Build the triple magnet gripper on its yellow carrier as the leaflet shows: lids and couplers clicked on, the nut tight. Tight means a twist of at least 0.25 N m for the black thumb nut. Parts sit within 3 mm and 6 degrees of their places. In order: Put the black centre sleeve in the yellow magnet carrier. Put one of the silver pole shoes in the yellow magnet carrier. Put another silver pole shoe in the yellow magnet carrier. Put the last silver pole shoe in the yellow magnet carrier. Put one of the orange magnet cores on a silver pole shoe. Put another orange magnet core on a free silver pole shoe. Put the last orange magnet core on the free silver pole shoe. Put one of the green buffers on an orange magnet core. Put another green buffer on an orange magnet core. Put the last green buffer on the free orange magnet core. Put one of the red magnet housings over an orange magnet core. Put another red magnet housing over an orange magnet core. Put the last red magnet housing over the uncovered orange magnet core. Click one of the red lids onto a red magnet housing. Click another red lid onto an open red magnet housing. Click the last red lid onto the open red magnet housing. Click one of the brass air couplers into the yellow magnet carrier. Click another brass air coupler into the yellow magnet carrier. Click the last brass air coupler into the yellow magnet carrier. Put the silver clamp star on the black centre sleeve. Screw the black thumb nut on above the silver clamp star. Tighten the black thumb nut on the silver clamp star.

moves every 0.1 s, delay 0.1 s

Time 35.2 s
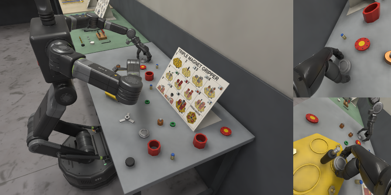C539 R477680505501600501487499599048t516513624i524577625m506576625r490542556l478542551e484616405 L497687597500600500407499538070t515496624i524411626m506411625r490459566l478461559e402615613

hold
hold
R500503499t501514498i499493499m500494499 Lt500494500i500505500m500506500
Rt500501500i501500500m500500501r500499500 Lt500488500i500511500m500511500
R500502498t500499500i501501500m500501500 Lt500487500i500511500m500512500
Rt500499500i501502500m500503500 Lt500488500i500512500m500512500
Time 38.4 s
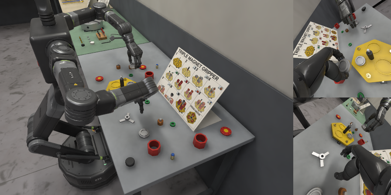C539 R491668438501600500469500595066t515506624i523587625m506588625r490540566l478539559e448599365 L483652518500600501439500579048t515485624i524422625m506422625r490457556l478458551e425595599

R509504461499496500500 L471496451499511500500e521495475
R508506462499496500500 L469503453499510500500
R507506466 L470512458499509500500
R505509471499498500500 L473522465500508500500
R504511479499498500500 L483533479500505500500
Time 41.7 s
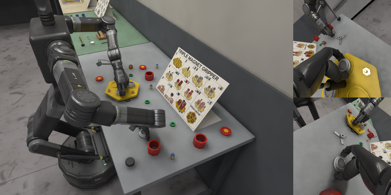C539 R498687410501600500461500592070t515504624i523589625m506589625r490540566l478539559e449601366 L462679485501600500461501592048t516485624i524422625m506422625r490457556l478458551e437612582

L499502501501500501500
hold
Lt500473494m500512498
R500499501t500506500i500494500m500494500 Lt500486498i499507499m500506499
Rt500512500i500488500m500489500 Lt500499500i500499500m500500501
Rt500512500i500487500m500488500 L499501502t500501500m500499500
Rt500511500i500488500m500488500 Lt500501500i500498500m500498500
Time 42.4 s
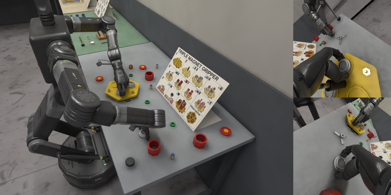C539 R498687410501600500461500592059t515509624i523583625m506584625r490540566l478539559e449601366 L462679485501600500461500592050t516487624i524422625m506423625r490457556l478458551e437612582

Rt500503500i500499500m500499500 Lt500501500i500498500m500497500
Rt501513498i499495499m500496498r500500498l501500499 Lt500502500i500497500m500497500
Rt501523496i499491498m500492497r500500497l501500497 L499499501t500508500i500492500m500490501r500500503l500501503
Rt501526495i499488498m500489497 L499497501t499506500m501489501r500501504
Rt502527495i499485498m500486497r500500497 L499492501i500496500m501489501r500502507l501502506
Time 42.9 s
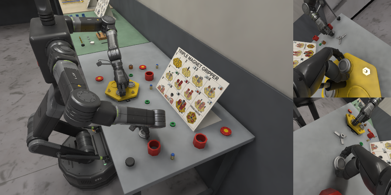C539 R498687410501600500461500592050t515514624i524579625m506579625r490540564l479539558e449601366 L462679485500600500461500592058t516490625i524417626m506418624r490457556l478459551e437612582

Rr500500497l501500498 L499484501m500499500l500501504
R499496502l501501498 L499474501m500502500r500499503l500500503
R499491502500499500500t501527494r500500497l500500498 L500466501m500504500r500500502l500500502
R496484507500498500500l500500498 L500463502m500502500r500500502
R491476516500495500500r500501497l500500498 L500462505t500499500r500501503e499473505
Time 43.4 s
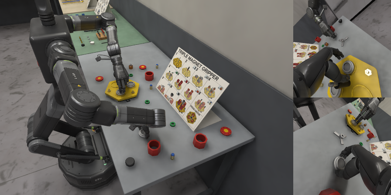C539 R498687410500600500461500592049t515514625i524578625m506578625r490540561l479540555e449601366 L462672485500600500461500592068t515494625i524412626m506411625r490459563l478460557e437606583

R486471527500492500500 L500465512500502500500r500500501l501500501e495474510
R482469536500489500500 L501470523500504500500r500501501e489479516
R479470542500488500500t502527494r500501498l500501499 L503477532500506500500
R479471545500487500500 L504483538500506500500l500501501
R479474544500487500500 L504489540500507500500
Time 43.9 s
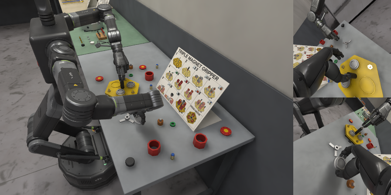C539 R491673424501600500447500585048t515514624i524578625m507578625r490541557l479540552e448600365 L463653494500600501466499594066t515494625i524412626m506413625r490460566l479460559e433594590

R478476544500486500500t503527494r499501499l500501499 L504492541500507501500
R477478544500486501500e523503514 L504496541500507501500
R477478545501486501500e526502518 L505498542500508500500
R478479546501486500500e529503522 L505500543500508500500
R477481547500486500500e532503526 L504502543500507500500
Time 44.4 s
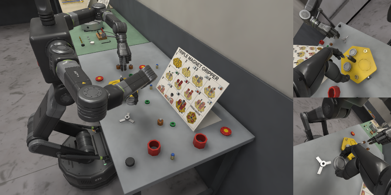C539 R480661447501600500428500569048t516515624i524578625m507578625r490542556l478542551e458601371 L466650515500600500478500598066t515494625i524412626m506413625r490460566l478461560e421597603

R476482547500486500500e534501531 L504504543501507500500
R475482547500486500500 L504505542501507500500
R475484547501486500500 L504506541500508500500
R475486547501485500500 L504507540500508500500
R476489548500485501500 L503508540500507500500e489504506
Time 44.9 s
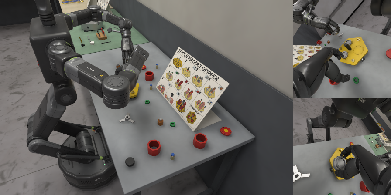C539 R468653471501600500413501549048t516515624i524578625m507578625r490542556l478542551e476602388 L469652536500600500491500600066t515494625i524412626m506413625r490460566l478461560e411602610

R475491549500485501500 L504510540500507500500
R475496549500486500500e525500561 L503512540501507500500
R476502548501486500500e519503563 L503515539501507500500
R478510543501487500500e512507559 L503516537500506500500
R481520536501489500500e506513549 L504519535500506500500
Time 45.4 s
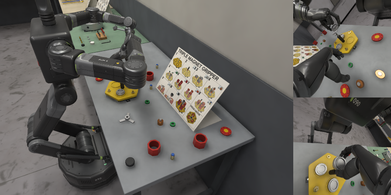C539 R457651496500600500403500524048t516515624i524578625m507578625r490542556l478542551e490603419 L472659557500600500504500600066t515494625i524412626m506413625r490460566l478461560e406605613

R487531523501492500500e501518534 L503521530501505500500
R493540510e498522516 L502525521501504500500
R498540501e497521504 L502523512
R499535498e497518500 L500520504501501500500
R499526498 L499515500
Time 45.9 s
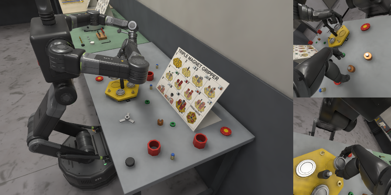C539 R451668507500600500401500512048t516515624i524578625m507578625r490542556l478542551e491613434 L474670571500600500512500599066t515494625i524412626m506413625r490460566l478461560e407610612

R499516499 L499510499
R499508499 L500505499
L500501499
R500499499
L499499499
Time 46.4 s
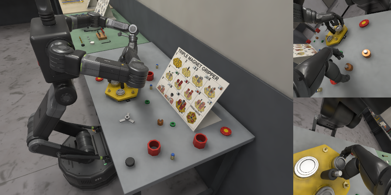C539 R451677507500600501401500512048t516515624i524578625m507578625r490542556l478542551e491617434 L474676571500600501512499599066t515494625i524412626m506413625r490460566l478461560e407613611

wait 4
R500498498t501527494r500501500 L499498498
hold
hold
L499499499
hold
Lt500498500i499502500m500503500
R499500499 L499500499t500496500i499504500m500505500
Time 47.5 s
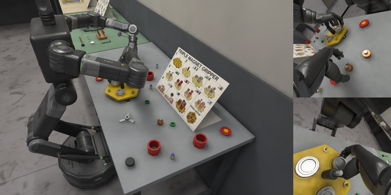C539 R451677507500600501401500512048t516515624i524578625m507578625r490543556l478542551e490617433 L474675571500600501512499599066t515494625i524412626m506413625r490460566l478461560e407613611

R499501499 L499501499t500496500i500504500m500505500
R500502499 L500503499t500496500i500504500m500505500
R500502499 L500504499t500496500i500504500m500505500
R499503500 L499507499t500496500i500505500
R499503500 L499510499t500496500
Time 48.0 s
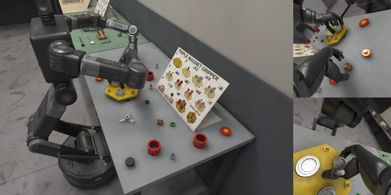C539 R451678507500600501401500512048t516515624i524578625m507578625r490543556l478542551e490618433 L474677571500600501512499599054t515488625i524419626m506421625r490460566l478461560e407613611

R499503499 L499513499t500494499i500503499m500503499r500500499
R500502499 L500513499t500499500i500501500m500501500r500499500
L500512499m500499500
L499510499
R499501499 Lm500499500
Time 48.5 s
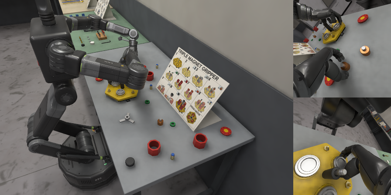C539 R451679507499600501401499512048t516514624i524577625m507578625r490543556l478542551e490619434 L474684571500600501512499599048t515485624i524422625m506422625r490459566l478461560e408617610

hold
hold
Rt501521496i498489498m500491498 Lt500497500i500503500m500503500
Rt500507500i499496500m500497500 Lt500491500i500509500m500508500
R500500499t500499500i500501500m500501500 Lt500488500i500512500m500512500
Rt500499500i500502500m500502500 Lt500488500i500513500m500512500
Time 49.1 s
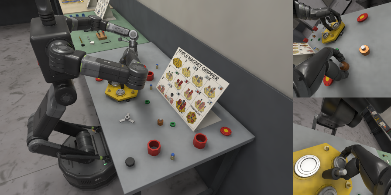C539 R451679507499600501401499512050t515513625i524578626m506578625r490543556l478542551e490619434 L474685571500600501512499599038t515480625i524428626m506427625r490459566l478461560e408618609

Rt500499500i500502500m500502500 Lt500489500i500512500m500512500
R500499499t500498500i500502500m500503500 L500499499t500499499i500501499m500500499
R499495499t500495500i500505500m500506501r500499501l500499501 Lt501491497i499503498m500503498r500500499l501499499
R499489500t500494500i500508500m500510501r500499502 Lt501482494i498507497m500506496r500500497l501500497
R500477500i500506500m500506500r500498506l501498505 L499495499t502478493i498510497m499509496l501500497e501495501
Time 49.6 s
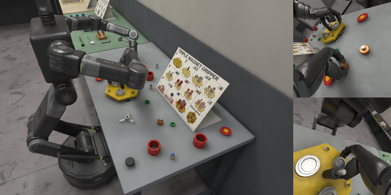C539 R451678507500600501401500512059t516509625i524583626m507583625r490542556l478541551e490619434 L474685571500600501512499599026t515475624i524434625m506433625r490459566l479461559e408618609

R500466499t500498500r500499504l501499503 L499489497i498511497r500500497l501500497e502493501
R501457497r500499507l501499506 L498482491500502500500i498512497m499511496r500500497l501499497e502491501
R502452495500502500500 L497476482500503500500
R510456485500505500500t499501500l500499504e502475480 L496472473500505500500r500500497l500500498
R520462475500509500500r500500502 L496469465500506500500l500500498
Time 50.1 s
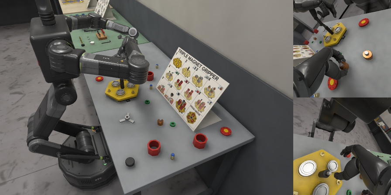C539 R452659506500600501401500514067t515505625i524587626m507588625r490541565l479539558e492610432 L473678566500600501515499599024t515473624i524435626m505434625r490459561l479460555e408614610

R528474465499512500500 L495470459500507500500r500499497l500500498
R533484461499515500500 L495471457500507500500
R534491459500515500500 L495473457500507500500t501479494r500499498l500499498e516488491
R535495459500515500500 L495474458500507500500e518487489
R534500459500515500500 L494476457499508500500r500499498e520489487
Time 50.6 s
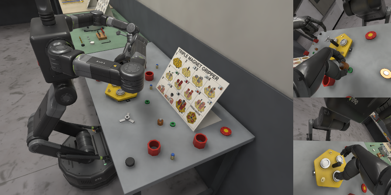C539 R468649487500600501407500537066t515506625i524587626m507588625r490540566l478539559e487603409 L471664545500600501528499596024t515473624i523435626m505434625r490459557l479460552e414609607

R534503459499516500500 L494477457499508500500
R534505459499516500500e477497463 L494478456500508500500
R535505460500515500500 L493480456500507500500
R534507460500515499500 L493482455499508500500
R534509460499515499500 L493484454499508500500
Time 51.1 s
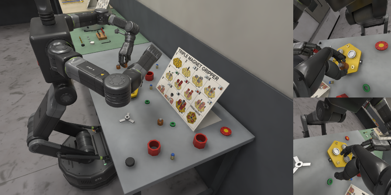C539 R486651466500600501421499561066t515506625i524587626m507588625r490540566l478539559e475602387 L468653522500600501541499591024t515473624i523435626m505434625r490458556l478459551e425603598

R534510461499515499500 L493486453500508500500e525492471
R534512461500515500500 L493489454500508500500e524493469
R533513461500515500500 L493496454499508500500e523498466
R533515461499515499500 L493502454499508500500e521502464
R532517463499514499500 L493514460500507500500
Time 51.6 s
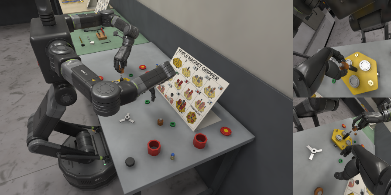C539 R505658445500600501441499581066t515506625i524587626m507588625r490540566l478539559e466603378 L464649497500600500554500584024t515473624i523435626m505434625r490458556l478459551e438601583

R531518465500514499500 L494523467500506499500
R527521469500513500500 L495533478499504499500
R521522475499510500500 L496536488
R513523485499506499500 L497533496499501500500e501517492
R506521493e503503503 L498526500
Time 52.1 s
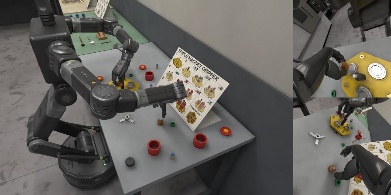C539 R519669429500600500460500591066t515506625i524587626m507588625r490540566l478539559e465605377 L462664484500600500560500580024t515473624i523435626m505434625r490458556l478459551e443609570

R501516498500501499500 L499517501
R499510500 L499510501
R498505500
hold
R499499501
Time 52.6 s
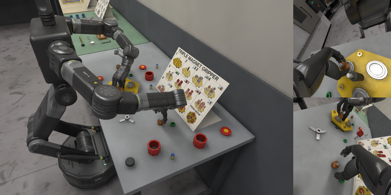C539 R520676427501600500461500592066t515506625i524587626m507588625r490540566l478539559e466606378 L462671484500600500561500580024t515473624i523435626m505434625r490458556l478459551e443613569

L499499501
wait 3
R498498501 L498498502
hold
R498498501
L499499500
hold
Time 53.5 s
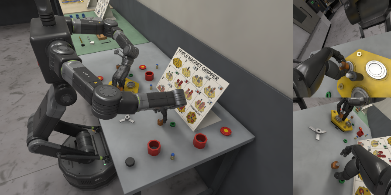C539 R520676428501600500461500592066t515506625i524587626m507588625r490540566l478539559e466606378 L462671485500600500561500580024t515473624i523435626m505434625r490458556l478459551e443613569

hold
R499500501t500504500i500496500m500495500 L499500501
Rt500509500 L499501501
R498502501t500504500i500496500m500495500 L498502502
R498504500t500504500i500496500m500495500 L498502501t501480494m501510497r499499500l500499500
R498507500t500503500i500495500m500495500 L498503501
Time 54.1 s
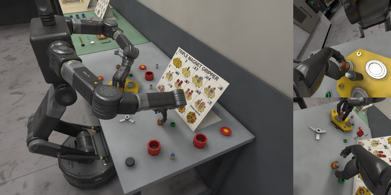C539 R520676428501600500461500592056t515512625i524583626m506583625r490540566l478539559e466606378 L462672485500600500561500580024t515473624i523435626m505434625r490458556l478459551e443614569

R499510500t500502500i500499500m500499500 L499504500
R499513501t501510499i499496499m500496499r500500498l501501498 L499504500
R499514501t500500499i500499500m500499500r500499500l501500500 L499504500
R499512501t501508499i500494500m500495500r500500499l501500499
R499509501t500496500i501500500m500501500r500500501l500500501
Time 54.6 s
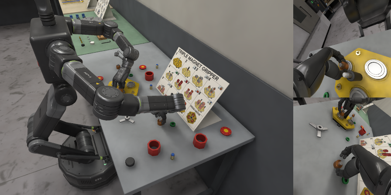C539 R519683428501600500461500592044t515519624i523578625m506578625r490540565l479539558e467608379 L462674485500600500561500580024t514473624i524435626m506433625r490457556l478458551e442616569

R499505500i500501500m500501500
R499501500
Lt503480494i498511496
L499500501
hold
Rt500506500i500494500m500495500 Lt501489497i499506498m500505498
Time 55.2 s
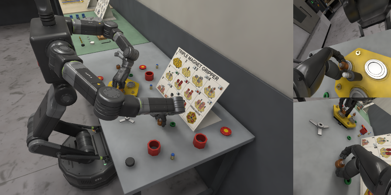C539 R519686428501600500461500592048t515515624i524578625m506578625r490540566l479539559e468610380 L462674485500600500561500580024t514473624i523435625m507433625r490457556l478458551e442616569

Rt500511500i500489500m500489500 Lt499500500i500500501m500501500
Rt500512500i500488500m500489500 L499499501t500501500i500499500m500499500
Rt500510500i500488500m500488500 Lt500501500i500499500m500498500
Rt500501500i500494500m500495500 Lt500502500i500498500m500498500
Rt500505499i499498499m500498499r500500499l500500499 Lt500502500i500497500m500498500
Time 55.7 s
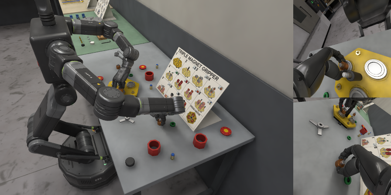C539 R519686428501600500461500592026t515525625i524566626m507566626r490540566l479539559e467610380 L462674485500600500561500580029t514476624i524433626m507431625r490457556l478458551e442616569

Rt501515496i499496498m499496497r500500497l500500497 L499496500t501507500i500490500m500493500r500501502l500501503
Rt502521494i498493497m499494497l501500497 L499492500t501505500i500492500m500494500r500502506
R498496501t502519494m500493497r500500497 L499482500m500496500r500501505l501502506
R498491502t502520494i499488497m500489497r500500497l501501498 L499470501i500499500r500500502
R495485508500498500500l501501498 L498463501r500500502l500500503e504477500
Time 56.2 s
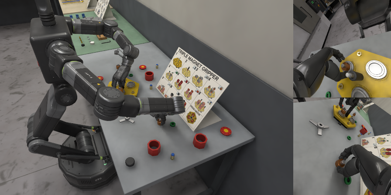C539 R519686428501600500461500592025t515527624i523567625m506567625r490540563l479539556e467610380 L463671485500600500560500580042t515481624i524424626m507425626r490459561l478460555e443614569

R489480517500495500500m500489496r500500497l500500498 L498461502r500500502l500500502
R483478527500492500500r500500497l500500498 L497465512
R478477536500489500500 L495473527r500500502
R476478542500488500500m499490496r500501497l500501498e508495507 L492482541501500500500r500500502l501500501
R474480545500487500500e510496510 L490490550
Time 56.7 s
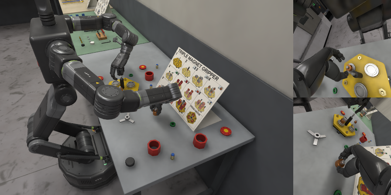C539 R512676440501600500449500586024t515527624i525565626m507566625r490540559l479540553e467607379 L461653492500600500561500580042t515482624i524424626m507424626r490459564l478461558e442605575

R474482544500487500500e512499513 L490496554r500501501
R473485544500487500500r500501499l500501499e514501516 L491501555r500501501
R473486543500487500500e516501519 L490505555
R473486543500487500500e518500523 L490506554500500500500
R473487544500487501500r499501499e518501525 L490507554
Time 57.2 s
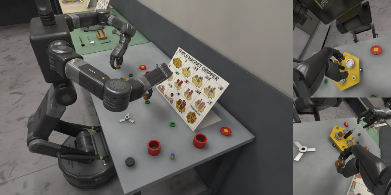C539 R499668463501600500431501572024t515527624i525565626m506566625r490542557l478542551e474606387 L457653520501600500561499580042t515482624i524424626m507425626r490460566l479461559e428604596

R473488546500487500500e520502531 L490509555
R473490546500487500500e520501534 L491511555
R472491546501487500500e519500536 L491512555
R472493545501487500500e518502540 L491514554
R472495544500487500500e516503542 L491517553
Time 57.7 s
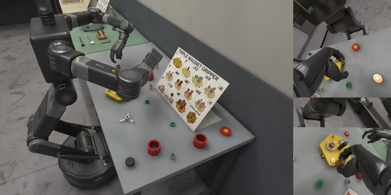C539 R486663486501600500416500554024t515527624i525565626m506566625r490542556l478542551e484607403 L453659549501600500560500580042t515482624i524424626m507425626r490460566l479461559e411606610

R475498541500488500500e513504542 L492519549
R479502535501490500500e510503539 L493521543
R485509524501493500500 L495522531
R492515512 L496522517
R496517503500499500500 L498520506
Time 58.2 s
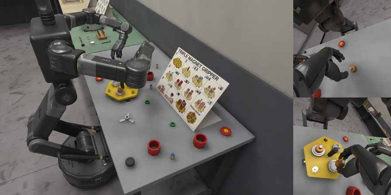C539 R476666504501600500408500538024t515527624i525565626m506566625r490542556l478542551e491609422 L450670571501600500560500580042t515482624i524424626m507425626r490460566l479461559e399609616

R499513499 L499515500
R499507499 L500508499
L499503499
L499500499
L499499499
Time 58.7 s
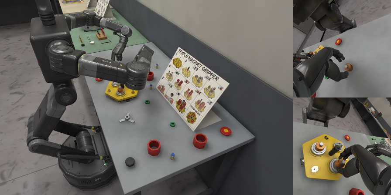C539 R476671504500600500407500538024t515527624i525565626m506566625r490542556l478542551e490612424 L450676571501600500561499580042t515482624i524424626m507425626r490460566l479461559e398612616

hold
R500499499
hold
L500499498
hold
L500499498
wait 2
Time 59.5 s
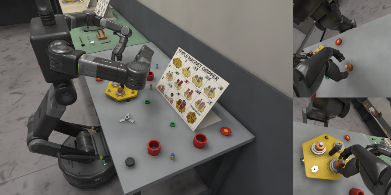C539 R476671504500600500407500538024t515527624i525565626m506566625r490542556l478542551e490612424 L450675571501600500561499580042t515482624i524424626m507425626r490460566l479461559e398612615

hold
R500500499 L499501499t500503500i500497500m500497500
R500502498i497488496r500501500 L499504499
R500504498 L499508499e502500499
R500504499 L499511500
R499504499 L499513500
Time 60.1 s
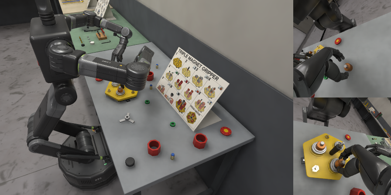C539 R476672504500600500407500538024t515527624i523565625m506566625r490543556l478542551e490612424 L450678571501600500560499580048t515484624i524422626m507422626r490460566l479461559e399612615

R499504499 L499515499
R499504499 L499513499
R500504499 L499511500
R499503500 L499506500
R499501500
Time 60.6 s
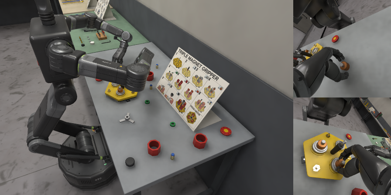C539 R476675504500600500407500538024t515526624i523565625m506565625r490543556l478542551e490614424 L450685571500600500560499580048t515484624i524422626m507422626r490460566l479461559e400615614

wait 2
Rt501510498i499494499m500495499 Lt500494500i500506500m500506500
Rt501500500i500499500m500499500 Lt500488500i500512500m500512500
R499499499t500499500i500501500m500501500 Lt500488500i500513500m500513500
Rt500499500i500502500m500502500 Lt500489500i500514499m500513499
R500499499t500499500i500503500m500503500 Lt500499500i500507499m500503499
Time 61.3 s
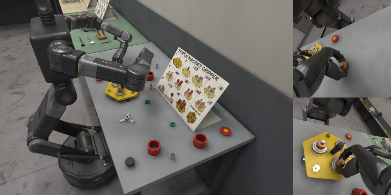C539 R476675504500600500407500538027t516524624i524566626m506566625r490543556l478542551e490614424 L450685571501600500560499580028t515475624i524432626m507432626r490460566l479461559e400615614

R500498499t500498500i500503500m500503500 Lt501494498i499504498m499503498
R499494499t500492500i500509500m500509500r500498503l501498502 Lt502484495i498506498m499506497r500500497l500500498
R500489498t500493500r500497504l501497503 Lt503477493i498509497m499509496
R504480494500502500500i500507500r500498507l500498505 L499495499r500500497l501500497
R510472487500505500500 L499491498t502479494i498512497m500510497r500500497
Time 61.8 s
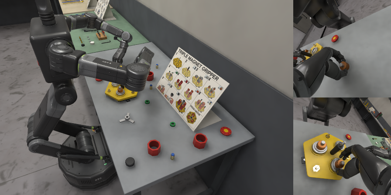C539 R476673504500600500407500538042t516518624i524575626m506575625r490541559l479540553e490613424 L450685571501600500560499580025t515474624i524434626m506434625r490460564l479460558e399615614

R518470475500509500500i500501500m500501500r500500504l501500503e496482471 L500485493500501500500l501499498
R525474465500512500500l501500502e492483462 L500481487500503500500r500500497l500500498
R531480459501515500500r500500502e488488458 L501478478500505500500
R532488458500516500500t499500500r500500502l500500502e485492459 L501478470501507500500m500510496r500499497l500500498
R533494457500516500500 L502478464501508500500
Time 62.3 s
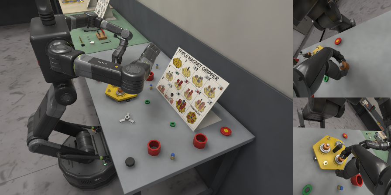C539 R486660491501600501415500553046t516516624i524577626m506577625r490540565l479539558e487606408 L450678566501600500564500577024t515474624i524435626m506435626r490460560l479460554e401613614

R533497457500516500500 L501480461500509500500r500499498l500499498e524494488
R532500457500516500500 L501483460499510500500e527495485
R532502458499516500500 L501485460499510500500t501479494r500499498l500499498e528496483
R532504458499516500500 L501487460500510500500e528498481
R532505458500516500500 L501488459500509500500e529498478
